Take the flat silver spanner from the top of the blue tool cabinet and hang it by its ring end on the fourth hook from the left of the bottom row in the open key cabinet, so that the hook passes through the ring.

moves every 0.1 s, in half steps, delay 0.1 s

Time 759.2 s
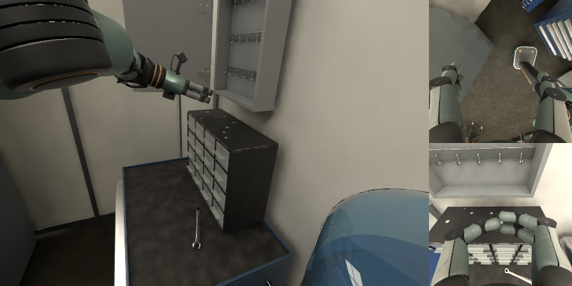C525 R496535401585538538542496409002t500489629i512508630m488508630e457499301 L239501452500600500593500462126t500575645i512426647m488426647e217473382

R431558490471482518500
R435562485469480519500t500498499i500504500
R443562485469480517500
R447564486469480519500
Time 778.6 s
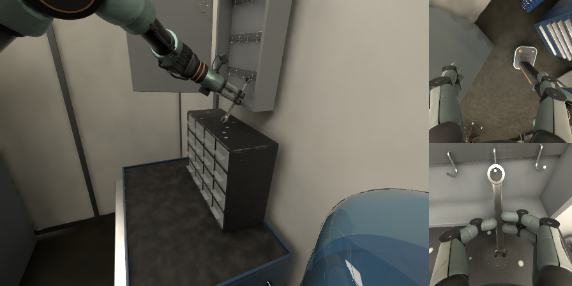C525 R522537411580550533538500407007t500486630i512510631m488510631e450479321 L239501452500600500593500462126t500575645i512426647m488426647e217473382

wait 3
Rt500503498i500498499m500498498
Rt500501500i500499500m500499500
R498498496t500498500i500502500m500502500
Rt500497500i500503500m500503500
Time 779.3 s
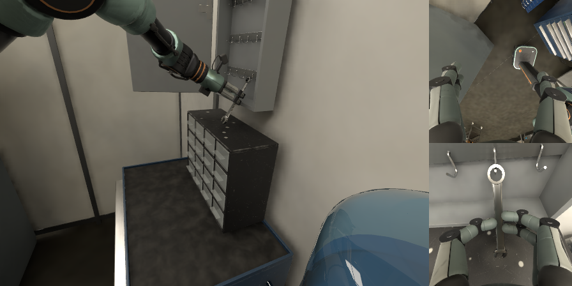C525 R522537411580550533538500407007t500486630i512510631m488510631e450479321 L239501452500600500593500462126t500575645i512426647m488426647e217473382

Rt500495500i500505500m500505500
Rt500490501i500512500m500512500
Rt500486500i500516500m500516500
Rt500490500
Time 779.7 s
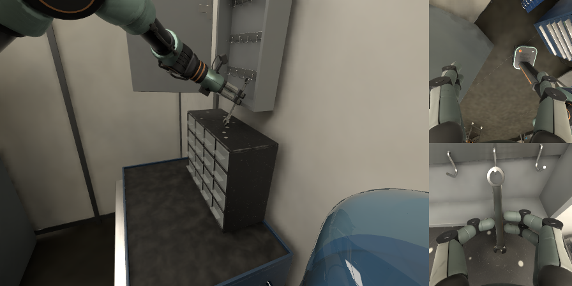C525 R522536411580550533538500407017t500480630i512515631m488515631e450479321 L239501452500600500593500462126t500575645i512426647m488426647e217473382

hold
hold
hold
hold
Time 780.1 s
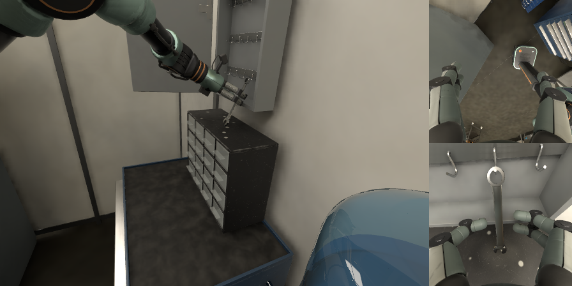C525 R522537411580550533538500407040t500470630i512528631m488528631e450479321 L239501452500600500593500462126t500575645i512426647m488426647e217473382

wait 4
R496496496
R492494495
R483490491
R475486486
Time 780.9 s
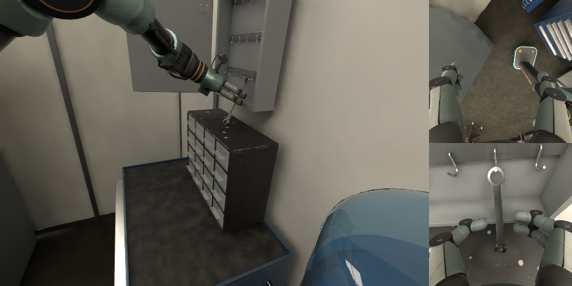C525 R521536411580550533538500407041t500470630i512528631m488528631e450479321 L239501452500600500593500462126t500575645i512426647m488426647e217473382

R462484481
R450484476
R440486473
R433490469
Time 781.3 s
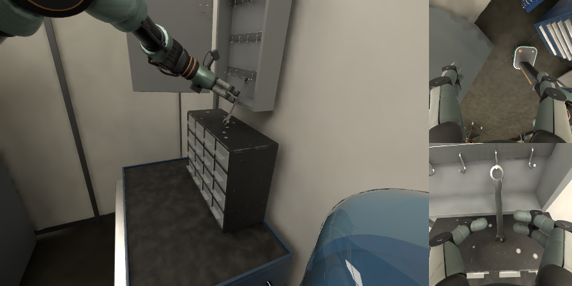C525 R514534408580550533538500407041t500470630i512528631m488528631e450480315 L239501452500600500593500462126t500575645i512426647m488426647e217473382

R431494468
R429496468
R437498471
R450500478
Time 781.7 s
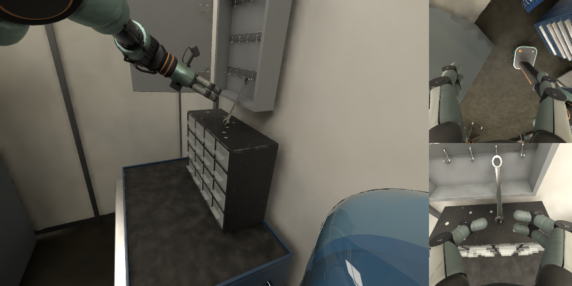C525 R500532402580550533538500408041t500470630i512528631m488528631e451483306 L239501452500600500593500462126t500575645i512426647m488426647e217473382

R469502485
hold
R498498496
R500498498
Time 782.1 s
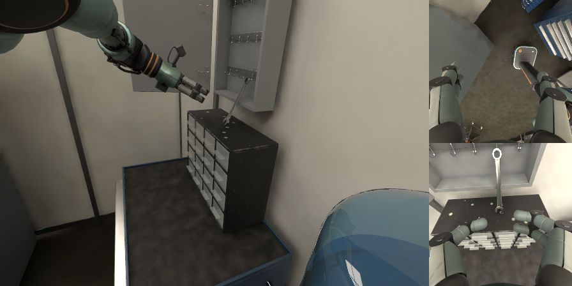C525 R492533399580550533538500407041t500470630i512528631m488528631e451485303 L239501452500600500593500462126t500575645i512426647m488426647e217473382

hold
hold
hold
hold
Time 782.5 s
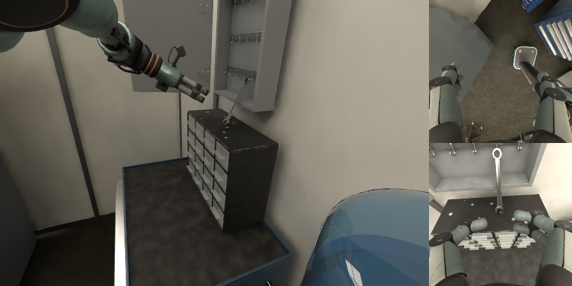C525 R492533399580550533538500407041t500470630i512528631m488528631e451485303 L239501452500600500593500462126t500575645i512426647m488426647e217473382

hold
hold
hold
hold
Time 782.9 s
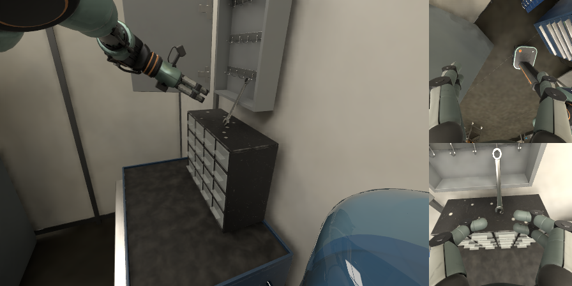C525 R492533399580550533538500407041t500470630i512528631m488528631e451485303 L239501452500600500592500462126t500575645i512426647m488426647e217473382

hold
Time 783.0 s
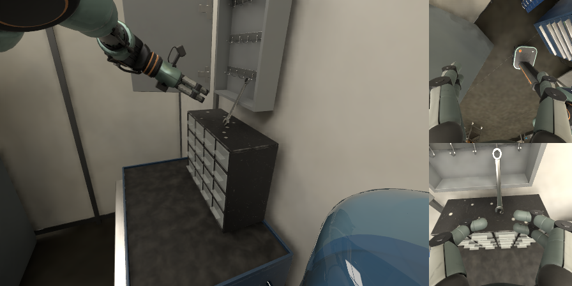C525 R492533399580550533538500407041t500470630i512528631m488528631e451485303 L239501452500600500592500462126t500575645i512426647m488426647e217473382

hold
hold
hold
hold
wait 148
done
